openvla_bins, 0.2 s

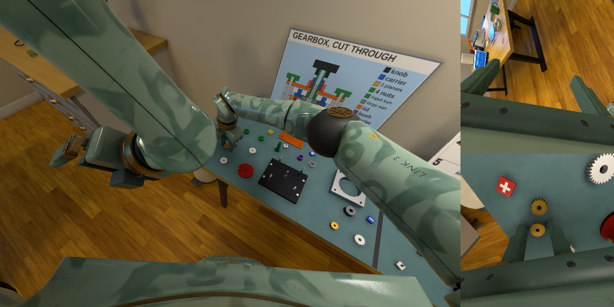R -12 -32 658, -2 56 83, 71 59 -38, 34. L -232 29 300, -85 24 47, 53 32 78, 110. Base. Camera 1311, 0 -56 -83

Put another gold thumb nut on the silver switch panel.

128 128 127 128 128 128 0 128 128 128 128 128 128 255 128 128 128
